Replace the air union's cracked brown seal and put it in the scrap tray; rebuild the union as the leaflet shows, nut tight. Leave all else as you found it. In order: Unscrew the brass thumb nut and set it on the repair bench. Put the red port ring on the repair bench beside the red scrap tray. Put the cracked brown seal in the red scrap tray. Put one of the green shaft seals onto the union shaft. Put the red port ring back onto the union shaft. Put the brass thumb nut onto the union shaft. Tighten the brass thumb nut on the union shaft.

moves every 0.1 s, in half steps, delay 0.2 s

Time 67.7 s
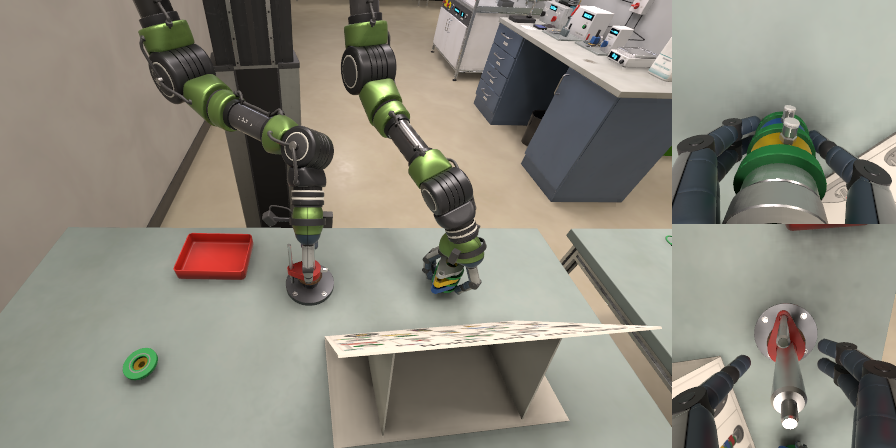C544 R490634358500600500497500600073t500454646i512545646m488544647e421563427 L568649359500600500573500432049t500533645i512467646m488466646e520563444

Rt500505500i500495500
Rt500505500i500495500m500495500
R497502503t500505500i500495500m500495500
Rt500505500i500495500m500495500
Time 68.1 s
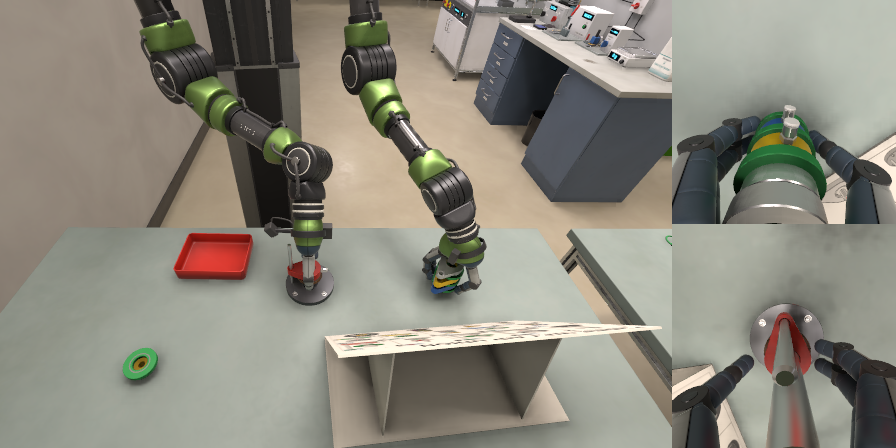C544 R490639358500600499497501600064t500459646i512540646m488540647e422563427 L568649359500600500573500432049t500533645i512467646m488466646e520563444

Rt500505500i500495500m500495500
Rt500505500i500495500m500495500
Rt500505500i500495500m500495500
Rt500505500i500495500m500494500
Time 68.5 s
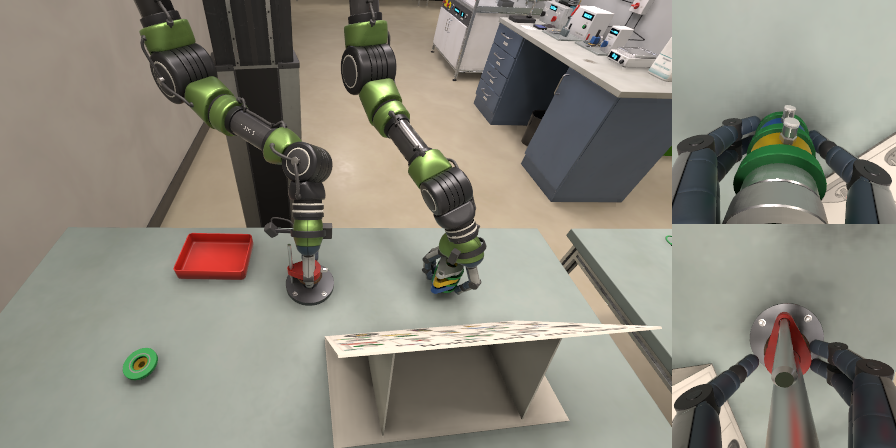C544 R490639358500600499497501600052t500465646i512535647m488534647e422563427 L568649359500600500573500432049t500533645i512467646m488466646e520563444

Rt500505500i500501500m500500499
Rt500505500i500501500
R497492501t500503499i500497499m500496499 L499496502499500502500
R497476503t500508497i500490498m500489498 L499496502496500505500
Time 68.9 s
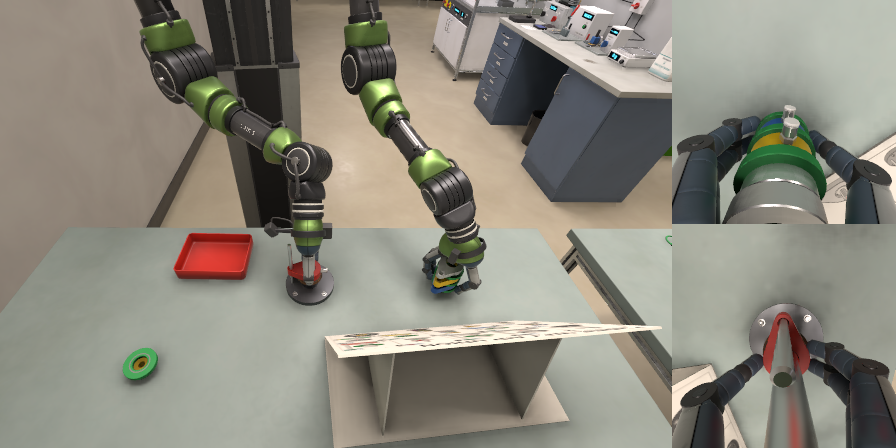C544 R490639358500600500497500600046t500470646i512533647m488533647e422563426 L568649359500600500573500432049t500533645i512467646m488466646e520563444

R497456503t500514495i500485497m500484497 L499494502493500508500
R497438503t500516495i500486497m500485497 L499494504492500510500
R497428503 L499494504493500508500
R497424503
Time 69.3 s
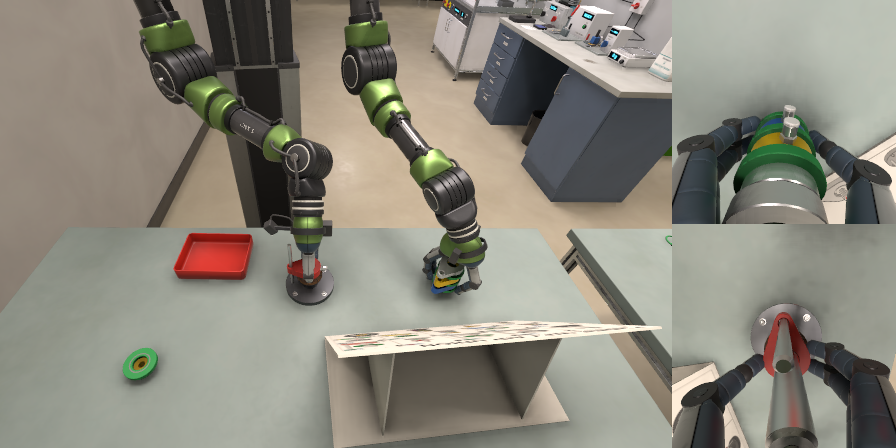C544 R490635358500600499497501600043t500472645i512532646m488531646e420563427 L568649359497600498573501432049t500533645i512467646m488466646e520563445

R497424501t500515496
R497424501
R497426501
R497426503
